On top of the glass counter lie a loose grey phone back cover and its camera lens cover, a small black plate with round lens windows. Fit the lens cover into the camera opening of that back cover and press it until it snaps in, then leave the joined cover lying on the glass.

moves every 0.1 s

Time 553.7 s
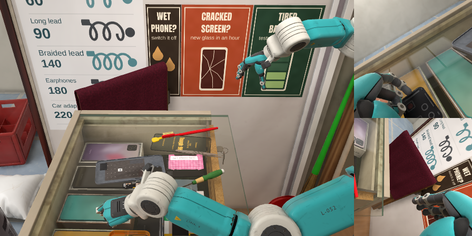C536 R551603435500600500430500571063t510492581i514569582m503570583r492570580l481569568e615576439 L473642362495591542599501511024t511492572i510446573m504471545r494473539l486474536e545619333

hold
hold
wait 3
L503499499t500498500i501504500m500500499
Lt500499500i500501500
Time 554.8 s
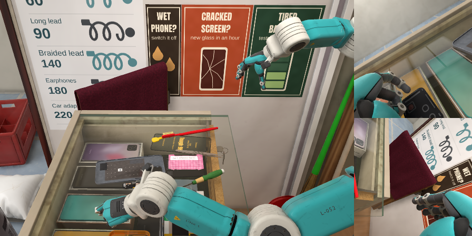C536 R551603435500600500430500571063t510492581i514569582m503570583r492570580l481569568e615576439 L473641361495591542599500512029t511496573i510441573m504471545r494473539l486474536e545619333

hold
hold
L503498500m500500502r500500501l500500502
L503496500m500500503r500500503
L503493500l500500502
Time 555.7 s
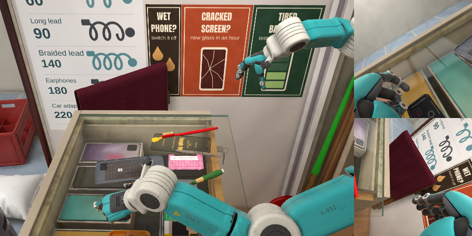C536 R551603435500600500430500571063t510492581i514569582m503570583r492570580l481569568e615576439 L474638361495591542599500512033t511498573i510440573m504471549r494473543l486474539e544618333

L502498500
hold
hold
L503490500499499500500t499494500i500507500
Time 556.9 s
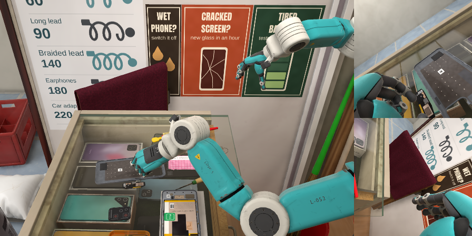C536 R551604435500600500430500571063t510492581i514569582m503570583r492570580l481569568e615576439 L489630386490595531597502523008t511483573i511457573m504471549r494473543l486474539e544621345

L527504540497495501500t500498499i501504499
L519512527497495501500t501492496i502509495m500500499r500500499l500500499
L511518514496496500500t500498499i500503499m500501500r499500500l500500501
L505519504t500501501i499496502m500500501l500500501
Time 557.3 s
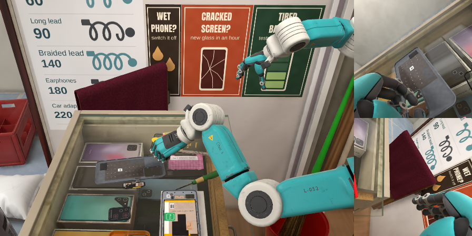C536 R551604435500600500430500571063t510492581i514569582m503570583r492570580l481569568e615576439 L496635398488596525595505529000t512477570i513464570m504471548r494473543l486474539e547624354

L503515500499499500500i499494503m500500501r500500501
L502508500499499500500
hold
hold
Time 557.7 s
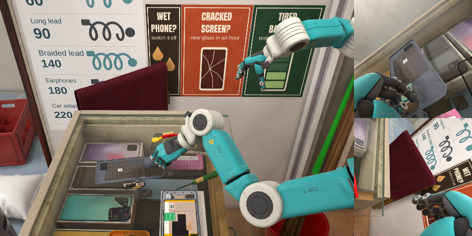C536 R551603435500600500430500571063t510492581i514569582m503570583r492570580l481569568e615576439 L496639399488596523595505531006t511480572i512458573m504471549r494473544l486474540e548625354

L502499499
hold
L501501499
L501502499500500501500
L501503499
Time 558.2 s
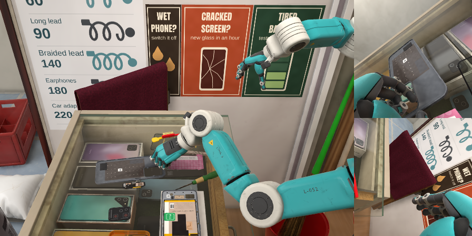C536 R551604435500600500430500571063t510492581i514569582m503570583r492570580l481569568e615576439 L496640398487596523595505531006t511480572i512458573m504471549r494473544l486474540e548625354

L501503498
L501503499
L502502499
L502502500
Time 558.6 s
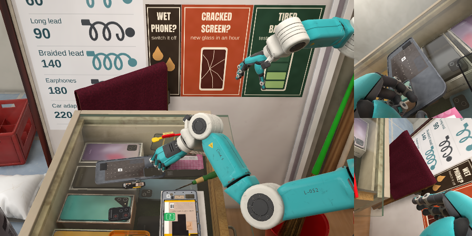C536 R551604435500600500430500571063t510492581i514569582m503570583r492570580l481569568e615576439 L496642398487596523595505531006t511480572i512458573m504471549r494473544l486474540e548626354

L502502500
L502503500
L502503499
L502499500
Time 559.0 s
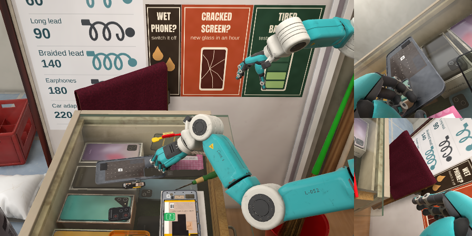C536 R551603435500600500430500571063t510492581i514569582m503570583r492570580l481569568e615576439 L496642398487596523595506531005t511479571i512458573m504471549r494473544l486474540e548626354

hold
L501499500
hold
hold
Lt500501501
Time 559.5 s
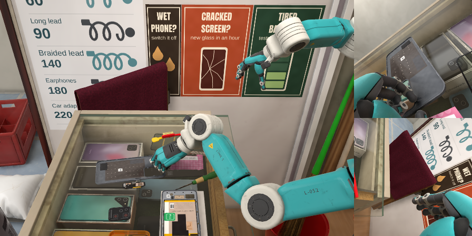C536 R551604435500600500430500571063t510492581i514569582m503570583r492570580l481569568e615576439 L496642398487596523595505531005t511480572i512458573m504471549r494473544l486474540e548626354

Lt500499501i500502500
Lt500495501i500505500
Lt500496500
Lt500496500i501506500
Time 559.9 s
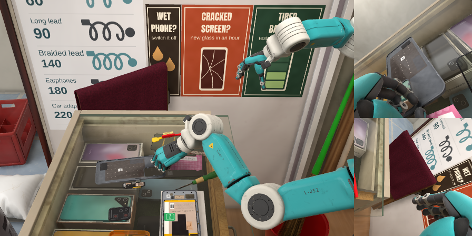C536 R551603435500600500430500571063t510492581i514569582m503570583r492570580l481569568e615576439 L496642398487596523595505531000t512476572i512462573m504471549r494473544l486474540e548626354

Li501505500
Lt500498500i501505499
L502500499t500502500i501505499
L502501499i500505498
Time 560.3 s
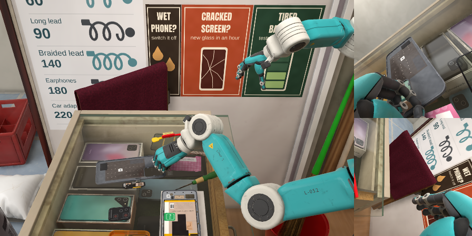C536 R551604435500600500430500571063t510492581i514569582m503570583r492570580l481569568e615576439 L496642398487596523595505531000t512474572i513467573m504471549r494473544l486474540e548626354

Lt500498499i500503498l500500499
L502501500t500493498i501505497m500500498r500500499l500500498
Li501504497r500500498
Lt500494498m500500498
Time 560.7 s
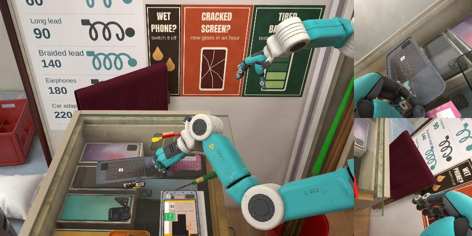C536 R551603435500600500430500571063t510492581i514569582m503570583r492570580l481569568e615576439 L496642398487596523595506531000t512475572i513467573m504471548r494473543l486474538e548626354

Lt500493497i501506496m500500498r500500498l500500498
Li502507495m500500498r500500498
hold
Lt500494498i501505497m500500498r500500498l500499499
Lt501493497i502506496
hold
L501499499t501492496i502508495m500500498r500499499l500499499
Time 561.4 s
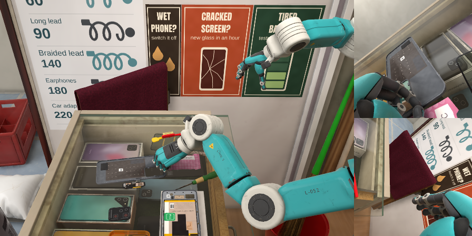C536 R551604435500600500430500571063t510492581i514569582m503570583r492570580l481569568e615576439 L496642398487596523595506531000t512475572i512467573m504471544r494473539l486473536e548626354

L501498499
L502495499
L501493499
L498493498t501491496i502508494m500499499r499499499l500500499
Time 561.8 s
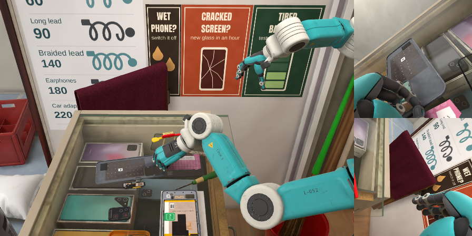C536 R551604435500600500430500571063t510492581i514569582m503570583r492570580l481569568e615576439 L496641398487596523595505531000t511475572i513467573m504471543r494472538l485472535e548626354

L493494497
L489494495
L485495492t501494497i501506496r500500499
L482497488t501496498i501504497
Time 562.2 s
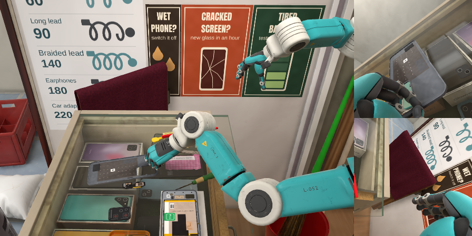C536 R551604435500600500430500571063t510492581i514569582m503570583r492570580l481569568e615576439 L490639396487596523595505531000t511474572i513467573m504470542r493472537l485472534e546623354

L481499484m500501501r500500501l501500501
L482499480m500501502l501501501
L486499478r500501502
L490499476
